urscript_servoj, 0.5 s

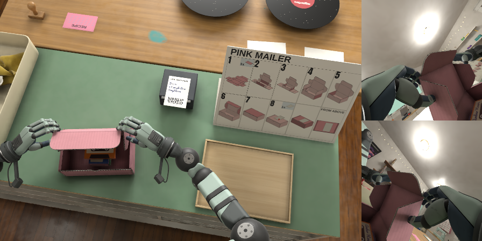R joints 98 52 53 94 -42 -21 -75, 571 -100 167, 34 82 -45, 31 36 88, 41, tips 13 12 105, 18 66 106, 3 65 105, -11 66 102. L joints 116 36 13 96 -73 0 -66, 564 105 167, 41 -79 -45, -34 33 -88, 40, tips 13 -13 104, 17 -66 105, 4 -65 106, -11 -66 102. Torso joints 617. Base. Camera 224 -263 1100, 38 0 -92, 1 -100 1
servoj([1.7062, 0.9073, 0.9326, 1.6355, -0.7349, -0.3608, -1.3152]) # right
rq_move(126) # right
set_thumb([0.013, 0.012, 0.105]) # right
set_index([0.018, 0.066, 0.106]) # right
set_middle([0.003, 0.065, 0.105]) # right
set_ring([-0.011, 0.066, 0.102]) # right
servoj([2.0181, 0.6220, 0.2290, 1.6672, -1.2661, -0.0064, -1.1555]) # left
rq_move(130) # left
set_thumb([0.013, -0.013, 0.104]) # left
set_index([0.017, -0.066, 0.105]) # left
set_middle([0.004, -0.065, 0.106]) # left
set_ring([-0.011, -0.066, 0.102]) # left
set_torso([0.617])
set_base([0.000, 0.000, 0.0000])

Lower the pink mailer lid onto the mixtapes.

servoj([1.7026, 0.9031, 0.9320, 1.6391, -0.7369, -0.3555, -1.3192]) # right
rq_move(132) # right
set_thumb([0.014, 0.013, 0.105]) # right
set_index([0.017, 0.063, 0.105]) # right
servoj([2.0112, 0.6276, 0.2396, 1.6671, -1.2597, -0.0108, -1.1594]) # left
rq_move(129) # left
set_thumb([0.013, -0.012, 0.104]) # left
set_index([0.018, -0.065, 0.106]) # left
set_middle([0.003, -0.065, 0.106]) # left
set_ring([-0.011, -0.065, 0.102]) # left
